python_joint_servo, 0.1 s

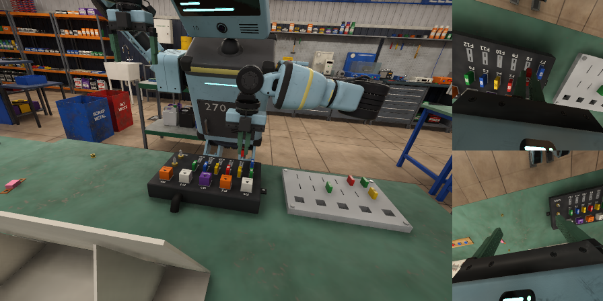R joints 20 136 43 114 -37 91 -133, 350 -253 334, 0 0 -100, 0 100 0, 110. L joints 120 32 -83 119 -85 96 -92, 408 101 100, -1 0 -100, 0 100 0, 8. Torso joints 381. Base. Camera 969 127 371, -89 -12 -44, -17 98 6
right.servo_j([0.349, 2.381, 0.753, 1.998, -0.647, 1.597, -2.313])
right.gripper.move(0.110)
left.servo_j([2.099, 0.561, -1.449, 2.085, -1.482, 1.682, -1.609])
left.gripper.move(0.008)
torso.move(0.381)
base.move(0.000, 0.000, 0.000)

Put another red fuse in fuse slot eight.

left.servo_j([2.082, 0.558, -1.461, 2.086, -1.506, 1.668, -1.608])
left.gripper.move(0.000)
